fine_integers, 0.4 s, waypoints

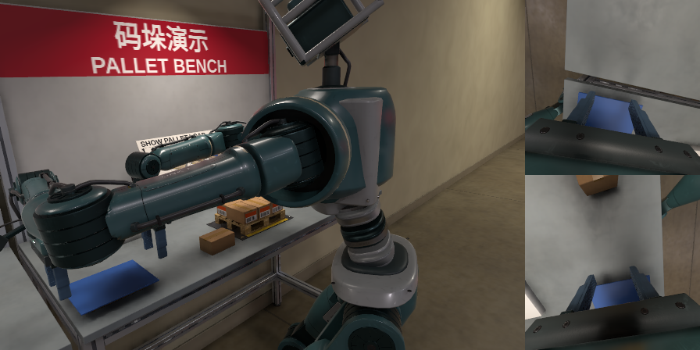R 429 135 62, -1 -1 -100, -91 40 0, 60. L 511 332 62, 0 -1 -100, 91 -41 0, 60. Base. Camera -110 750 444, 36 -90 -26, -93 -36 -4
42896,13462,6208,17076,-26238,89,6015,51115,33164,6181,26312,17114,-97,6018,0,0,0

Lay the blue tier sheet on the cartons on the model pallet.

43140,14601,6041,17122,-26304,47,6015,51714,33831,5981,26242,17213,31,6018,-21,-31,-4
